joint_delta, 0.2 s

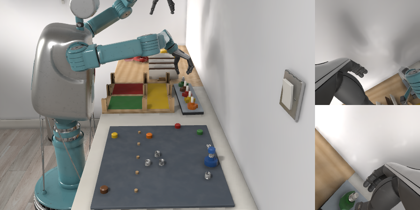R joints 115 10 -101 78 63 -76 81, 653 -28 105, 2 -2 -100, 99 -14 2, 37, tips 15 21 124, 21 73 125, 4 73 125. L joints 128 12 -55 72 66 -115 51, 562 81 413, 0 0 -100, -100 0 0, 96, tips 15 12 123, 21 -106 124, 4 -106 125. Torso joints 180. Base. Camera 103 -1614 652, 23 88 -41, 97 -25 0

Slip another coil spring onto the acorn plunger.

R513545506558502485509501t500500500i500500500m500500500 B500500500
